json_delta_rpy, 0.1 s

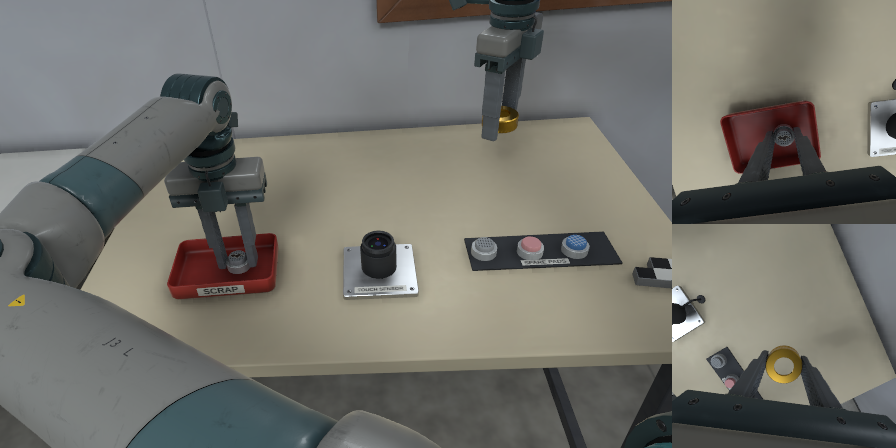R 722 -152 129, 0 0 -100, 53 -85 0, 57. L 685 321 30, 0 0 -100, -31 -95 0, 36. Camera 48 327 563, 76 -20 -62, -32 -94 -8

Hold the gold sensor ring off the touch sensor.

{"right": {"grip": 0.37}, "left": {"grip": 0.40}}
